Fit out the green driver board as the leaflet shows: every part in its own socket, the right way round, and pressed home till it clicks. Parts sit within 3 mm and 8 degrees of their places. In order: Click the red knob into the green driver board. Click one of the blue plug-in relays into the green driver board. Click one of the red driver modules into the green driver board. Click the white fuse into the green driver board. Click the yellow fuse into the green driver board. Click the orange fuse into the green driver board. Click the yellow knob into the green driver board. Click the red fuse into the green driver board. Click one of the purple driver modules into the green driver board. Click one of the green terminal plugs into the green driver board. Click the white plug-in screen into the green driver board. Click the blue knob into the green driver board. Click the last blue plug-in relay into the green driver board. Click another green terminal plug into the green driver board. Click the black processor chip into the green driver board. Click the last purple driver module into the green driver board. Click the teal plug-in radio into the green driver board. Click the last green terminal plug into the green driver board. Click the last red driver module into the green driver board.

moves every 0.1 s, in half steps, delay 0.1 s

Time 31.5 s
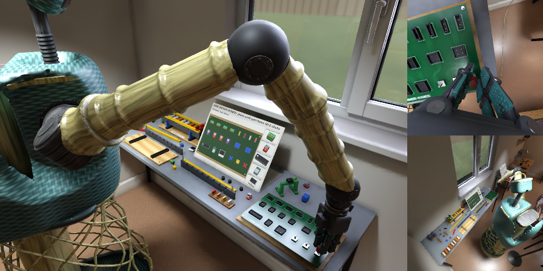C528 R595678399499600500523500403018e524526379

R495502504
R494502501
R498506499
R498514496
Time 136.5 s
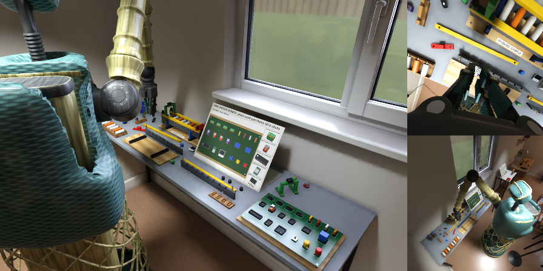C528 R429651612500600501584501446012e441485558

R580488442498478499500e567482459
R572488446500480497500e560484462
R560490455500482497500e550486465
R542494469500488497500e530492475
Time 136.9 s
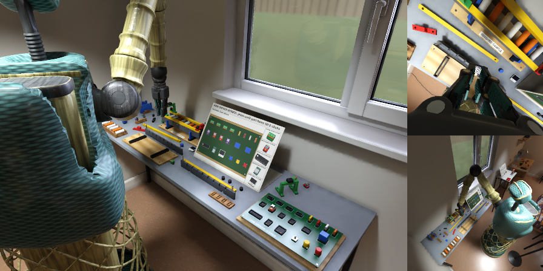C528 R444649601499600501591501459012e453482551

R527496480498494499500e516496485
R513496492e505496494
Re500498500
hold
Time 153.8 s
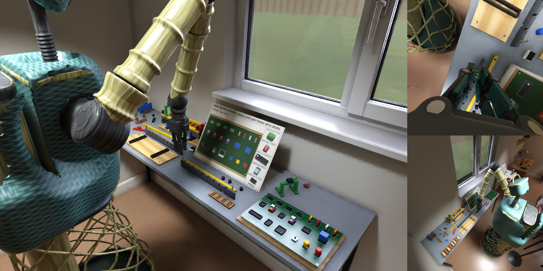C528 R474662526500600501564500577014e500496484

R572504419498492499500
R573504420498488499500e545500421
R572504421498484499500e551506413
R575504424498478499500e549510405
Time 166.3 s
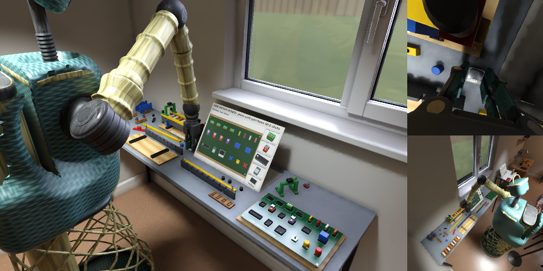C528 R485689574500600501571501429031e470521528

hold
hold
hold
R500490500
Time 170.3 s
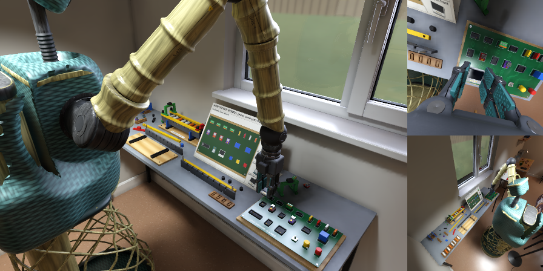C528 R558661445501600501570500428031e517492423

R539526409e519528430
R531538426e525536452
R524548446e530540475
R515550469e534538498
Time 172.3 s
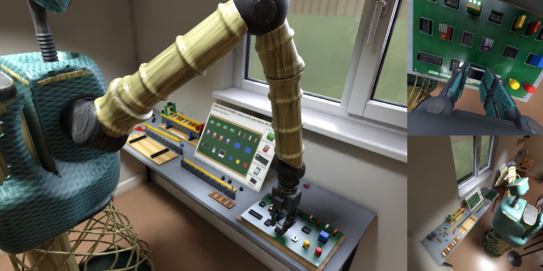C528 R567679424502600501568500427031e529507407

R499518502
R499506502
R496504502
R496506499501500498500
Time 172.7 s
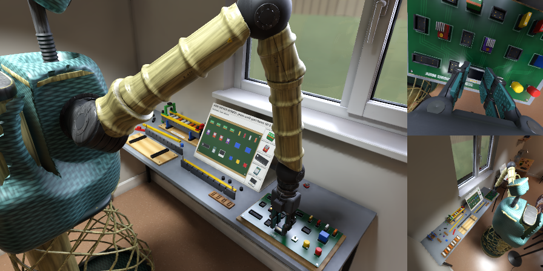C528 R567682424501600501568500427031e531510408

R497506498
R498508496500500500500
R501512498
R503512502
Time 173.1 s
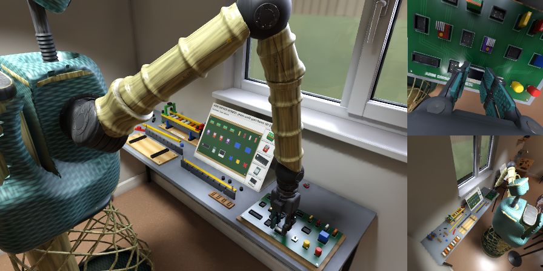C528 R567682424502600502569500427031e531510408

R502518501
R499524502
hold
hold
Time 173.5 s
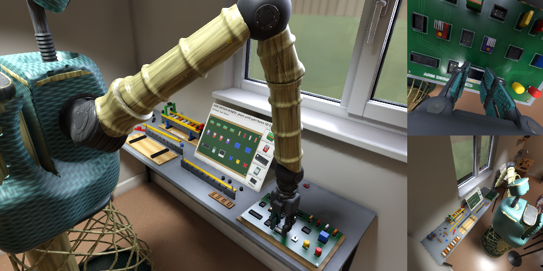C528 R567683424502600501569499427031e532510409

R500508500
R500496500
R500492500
hold
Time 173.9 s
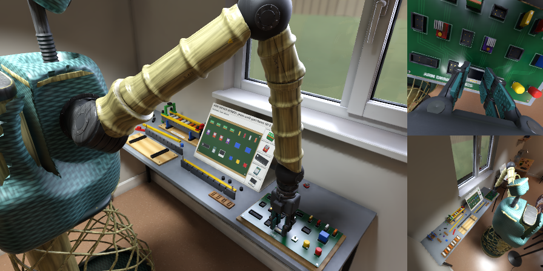C528 R567683424502600501569499427031e532510410

hold
R499492502501500498512
hold
hold
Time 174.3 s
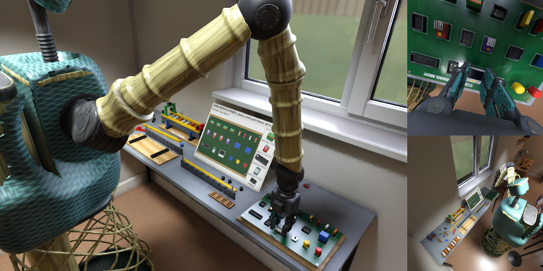C528 R567683424502600501569499427034e532510410

hold
hold
hold
hold
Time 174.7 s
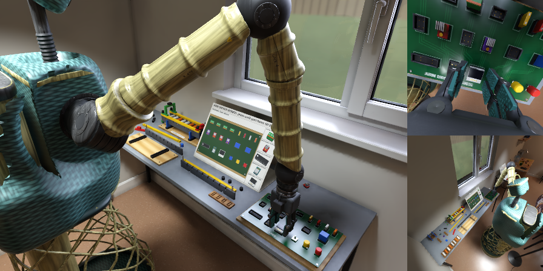C528 R567682424502600501569499427043e531509409

hold
R500474500
R499448504500500500487
R487428525
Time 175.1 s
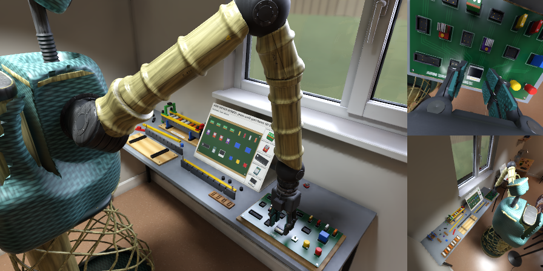C528 R567678424502600501568499427043e530508408

R474422550500498500500
R463436575
R457460590499498502500
R453482595
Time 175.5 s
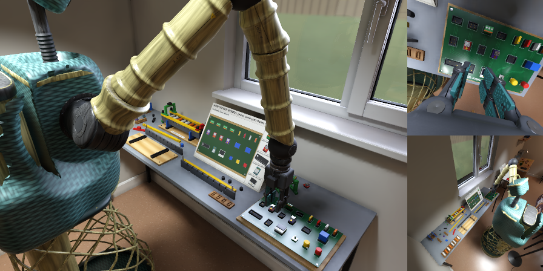C528 R561664436503600501569499428030e520495413

R454492597500498503500
R450496600502498501500
R449498601500496500500
R449500601
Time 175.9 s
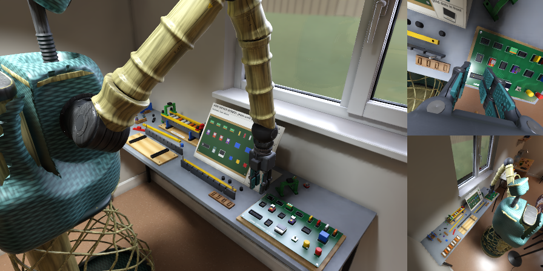C528 R551662457502600501570499429030e516491432

R449500601502498501500
R447500597502498501500e481498567
R445500596502498501500e477498570
R443500595502498501500
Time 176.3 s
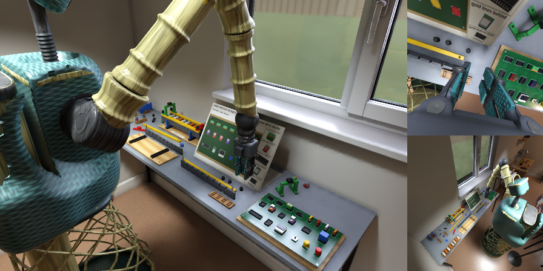C528 R539662479502600500572499430030e510490452

R442500596502498501500
R442498594
R440500592502498501500
R439500591
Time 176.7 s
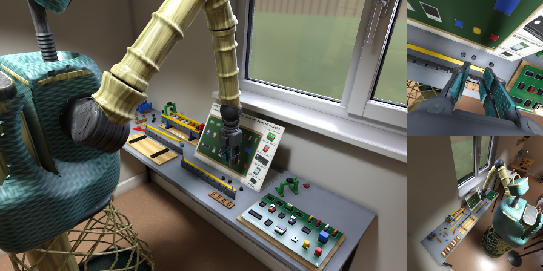C528 R526662500502600500572499431030e502490470

R437500593
R436498592502498501500
R437498590
R439500591
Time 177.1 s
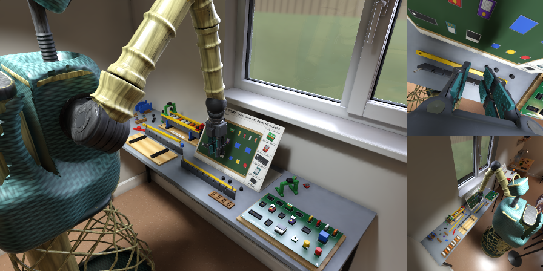C528 R512662520502600500573499432030e491490485

R440500592500498503500
R440500592
R439500591
R439500591500498500500
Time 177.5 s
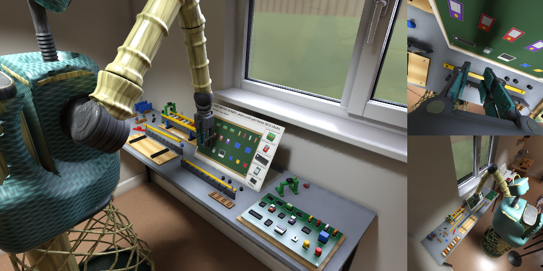C528 R499662540501600500574500433030e480492498

R440500592
R440500592502498501500
R440502592
R440508592e469528542
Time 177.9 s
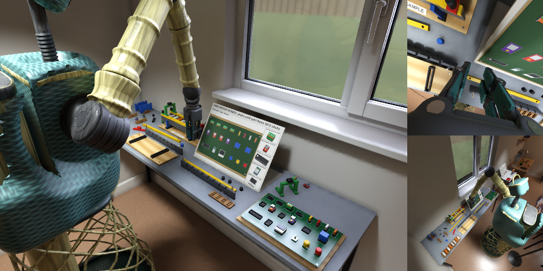C528 R485662560501600500575499434030e468496509

R443516589502498501500e490536537
R446532584e505548541
R452548576e511560545
R467562552e523564544
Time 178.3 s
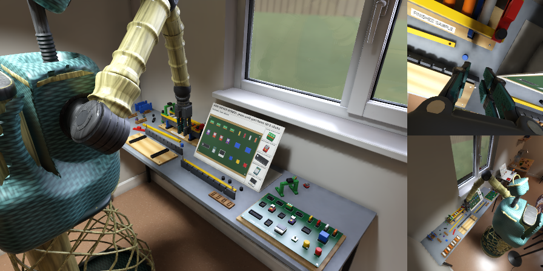C528 R473667579500600500576500435030e464504518

R480568527500498500500e531562535
R494554508e522546524
R500534500
R501516498
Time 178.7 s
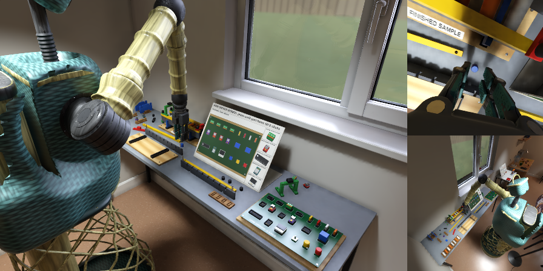C528 R470679585500600499576499435030e468516526

hold
R500500500
hold
hold
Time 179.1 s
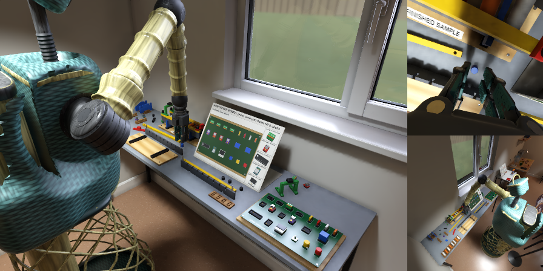C528 R469681585500600500576500435030e469518527

R499506502
R499516504
R499526504e513522509
R500528503e522526506
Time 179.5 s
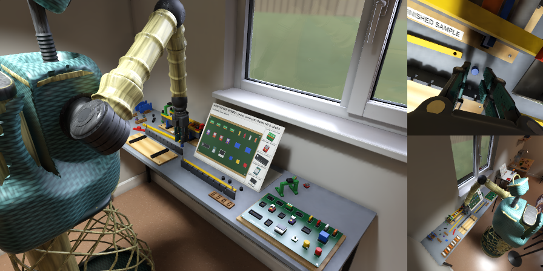C528 R469683586500600500576500435030e468519528

R500526500e515522506
R500520500
R498512499
R500506500
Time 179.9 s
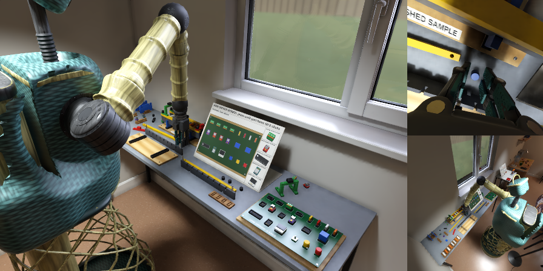C528 R469688586500600500576500435030e472524530

R500502500
hold
R500498500502500501470
hold
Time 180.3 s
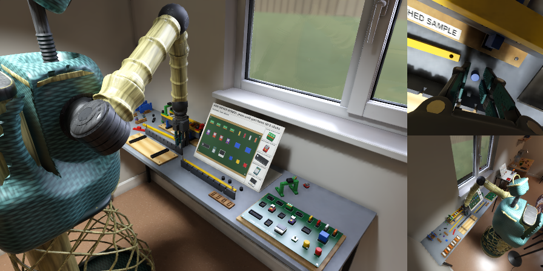C528 R469689586500600500576500435030e471525530

R500500500
hold
hold
hold
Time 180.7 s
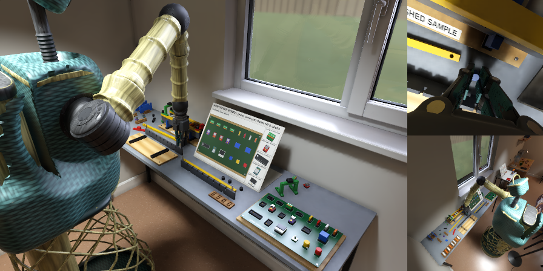C528 R469689586500600501576501435015e472525530

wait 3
R501502498
hold
hold
R500502500
hold
R500498500
R500478500
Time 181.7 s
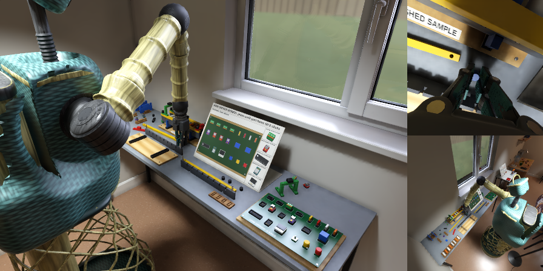C528 R470689586500600501576501435015e472525530

R500448500
R501418498
R507400490498502499500
R522408469498510499500
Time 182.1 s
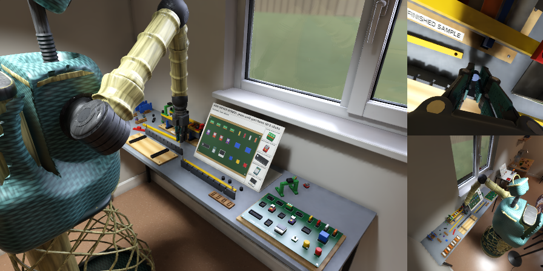C528 R470678586500600501576501435015e472517525

R540424445500518500500
R555450424499522502500e535446434
R562470414499524502500
R566486412499524502500
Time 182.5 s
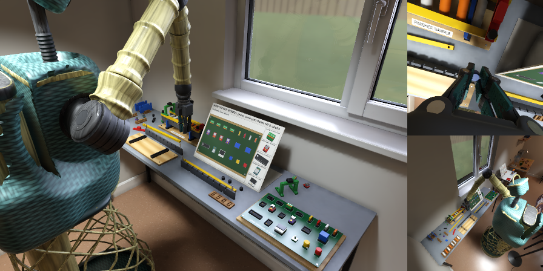C528 R477662575500600501568500427015e474502512

R566492409498524499500
R566494409498526499500
R566498409498526499500
R567500411498526499500
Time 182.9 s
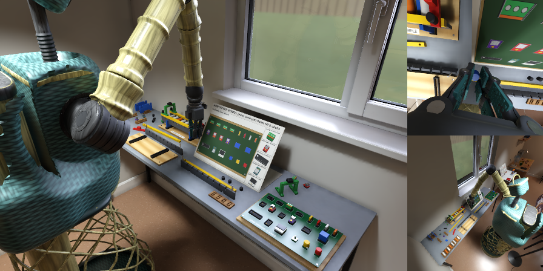C528 R492659555500600501553501415015e481495500

R565500411500526500500e539486449
R565500411500526500500e540488448
R566500409498526499500e535490449
R566500409498526499500e532490449
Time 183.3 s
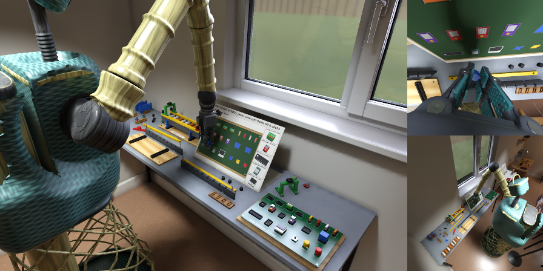C528 R506660535500600502536502407015e490492489

R565500411498524499500e532492449
R566500409498524499500
R566500409498526499500
R567500411498526499500
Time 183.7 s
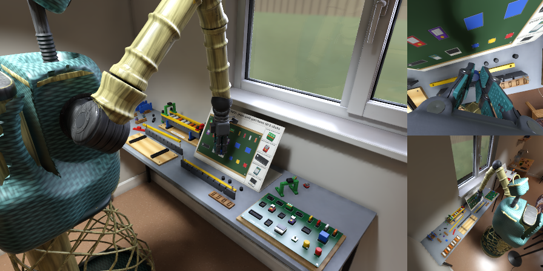C528 R521660515500600501517501402015e498490477

R565500411498526499500
R563502410498526499500
R563502410500526500500
R561502409500526500500
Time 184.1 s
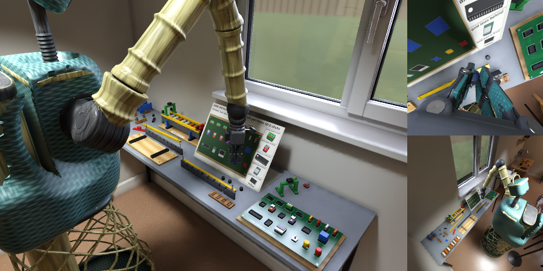C528 R535660495500600501497501400015e506490463

R558500406498526499500e528502434
R557498405498526499500
R555500404498526499500
R553500403498526499500
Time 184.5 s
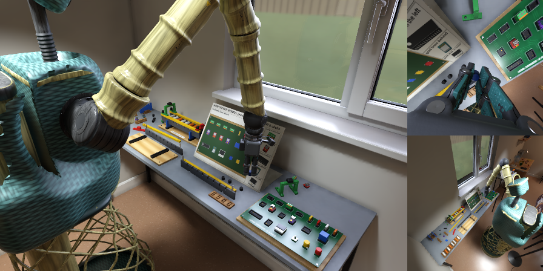C528 R548660475500600501477501403015e513491447

R552500402498528499500
R549498402498528499500
R547498401498528499500
R546500400498528499500
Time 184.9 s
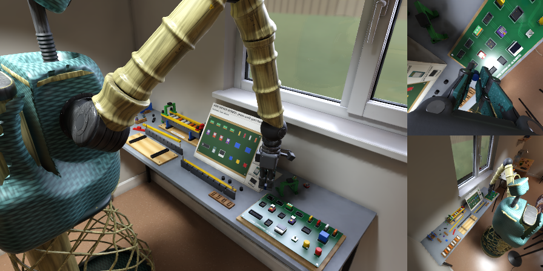C528 R560661453500600501458501409015e517492432

R543502400498528499500e511512431
R543508400498528499500e514518433
R542516402500526500500e517524443
R536526417500522500500e522530456
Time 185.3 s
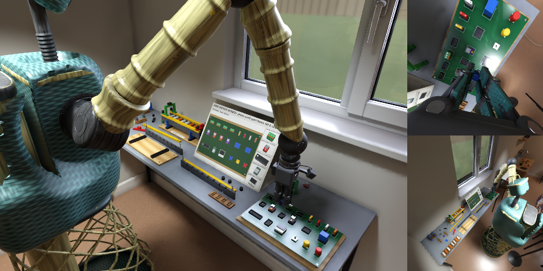C528 R570662431501600501439501420015e520495416

R529534432498518499500e525534469
R520540453498514499500e529536484
R510540473498508499500e527534493
R504532488498504499500e521526498
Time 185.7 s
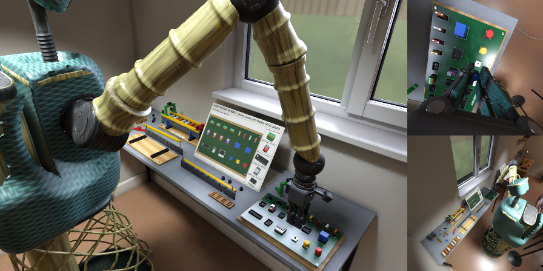C528 R576669415500600501429501430015e525502407

R500524497
R500514500
R499506502
R499500502
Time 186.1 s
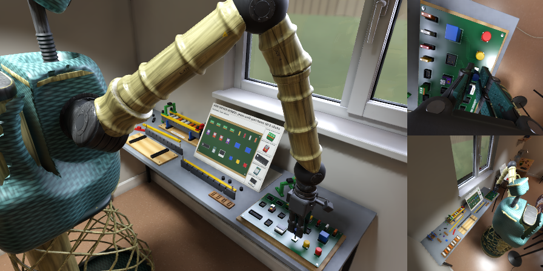C528 R577675413500600501427501431015e529507407

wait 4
R499498502
hold
hold
R497510500
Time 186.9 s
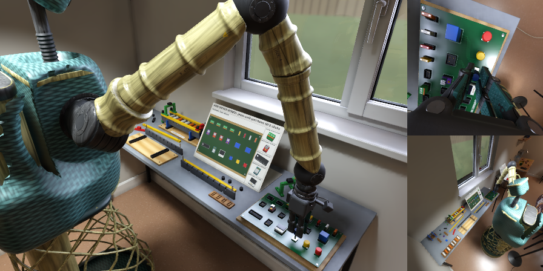C528 R577675414501600501428501431015e529507407

R497522500499500502500
R500518503
R503506502
R499500502
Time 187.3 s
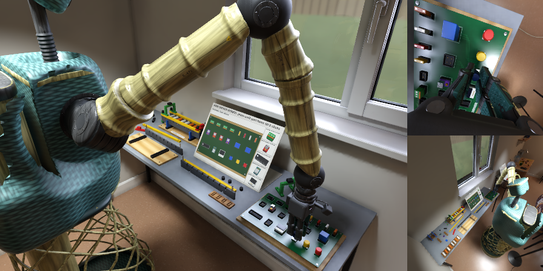C528 R577678414499600500428499431015e531509408

R498502503
R496502502
R496504499
R497510500
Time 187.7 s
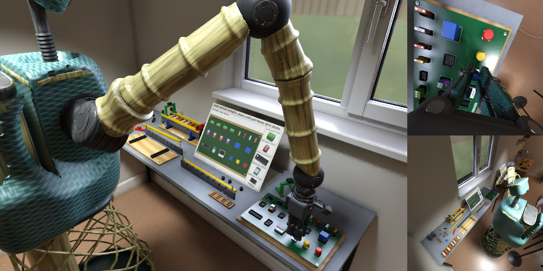C528 R577679414500600500428500431015e531509409

R498516499
R500520500
R499522502
R499522502
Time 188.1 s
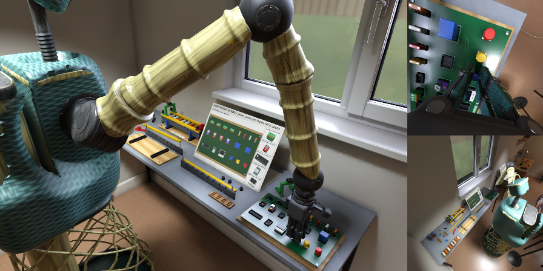C528 R577681414500600500428500431015e533511409

R499518502
R499506502
R499492502
R499490502
